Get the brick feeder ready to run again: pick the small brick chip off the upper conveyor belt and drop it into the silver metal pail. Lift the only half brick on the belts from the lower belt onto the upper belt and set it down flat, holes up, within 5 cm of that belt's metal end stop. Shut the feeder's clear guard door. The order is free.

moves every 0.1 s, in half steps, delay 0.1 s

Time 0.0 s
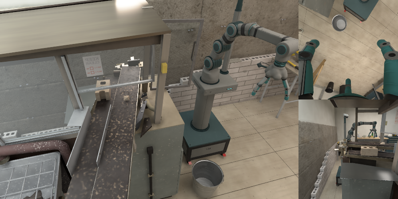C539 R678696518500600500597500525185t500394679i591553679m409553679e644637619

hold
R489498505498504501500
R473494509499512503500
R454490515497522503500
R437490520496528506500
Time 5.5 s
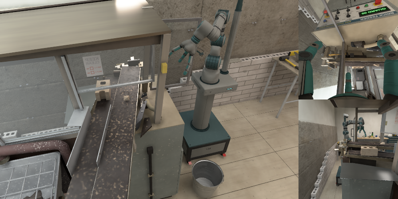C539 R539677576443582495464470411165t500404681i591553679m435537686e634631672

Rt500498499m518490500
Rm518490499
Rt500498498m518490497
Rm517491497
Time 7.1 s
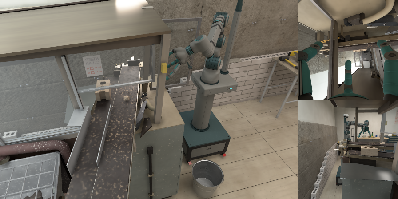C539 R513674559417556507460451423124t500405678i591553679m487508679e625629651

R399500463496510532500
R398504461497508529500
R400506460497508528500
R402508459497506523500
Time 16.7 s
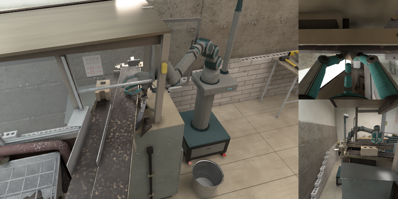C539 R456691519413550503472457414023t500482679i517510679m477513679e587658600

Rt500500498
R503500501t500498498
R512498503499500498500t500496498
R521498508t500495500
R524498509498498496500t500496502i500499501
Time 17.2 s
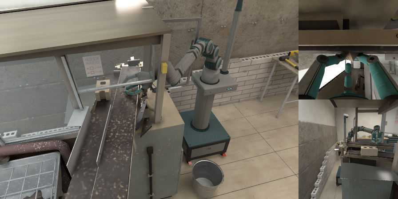C539 R457691519414551503472457414024t500481677i517510679m477513679e588657600

R523500512t500500503
R521500513500498496500t500503503i500499500
R521500513500498496500t500505502
R522500515500496496500t500505500i500498498
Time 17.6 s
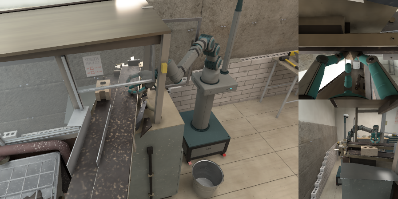C539 R462691522415552502472457414025t500479680i517511680m477513679e591652604

R519500514500496496500t500504499i500497498
Rt500502497i501497498
Rt500498499i501499500
Ri501501501
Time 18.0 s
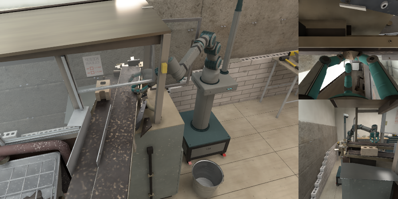C539 R466691524416554500473458413021t500484679i516508678m477513679e594649608

Ri501503503
Rt500498500i501503503
Rt500499500i500501501
Ri499499499
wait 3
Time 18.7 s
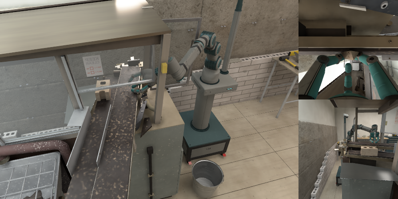C539 R466691524416554500473458413024t500481679i517510679m477513679e594649608

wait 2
R503498501
R504498500
hold
R502498499
R500478500499500503500
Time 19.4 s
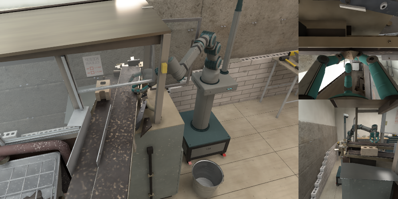C539 R466691524416554500473458413024t500481679i517510679m477513679e594648608

R502462499500500504500
R522466500500500504500
R543482499501498506500
R556490498499498509500
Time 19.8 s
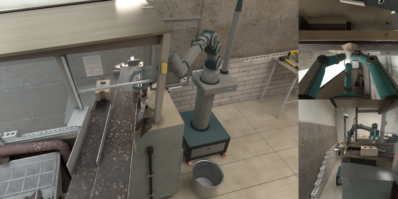C539 R469685524414552499475457413024t500481679i517510679m477513679e596647609

R558500499499500509500
R556510498501500506500
R551522498502500506500
R538538497502500504500
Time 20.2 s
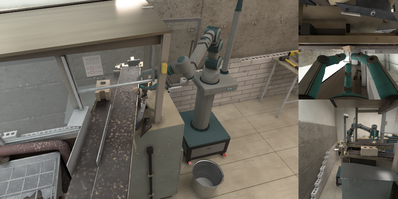C539 R481685523412547499478456413024t500481679i517510679m477513679e603642614

R523548499
R512550497
R506544498
R499528498
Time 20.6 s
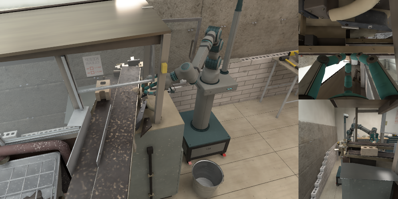C539 R486695523411545499479456413024t500481679i517510679m477513679e605642615

R498508501
hold
hold
Rt500507500i494497500m492505499
Rm493504499
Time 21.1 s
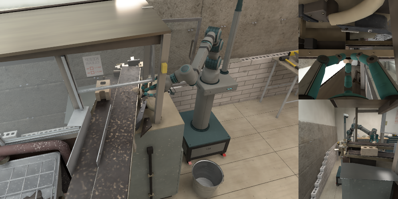C539 R486698523411546499478456413023t500481679i517510679m477513679e604643614

Rm492505499
Rm490506500
Ri499499500m489506501
Rm488507501
